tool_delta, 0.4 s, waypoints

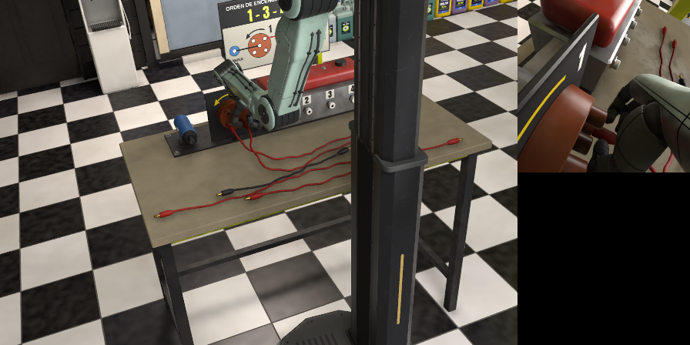R -135 1000 1812, -31 95 9, 92 27 29, 16, tips 22 32 129, 23 81 131, 8 52 89, -13 49 79. Base. Camera 1074, -5 55 83, 100 9 0

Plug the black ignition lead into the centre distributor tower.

R490501463499500501499t500500500i500500500m500500500r500500501 B500500500
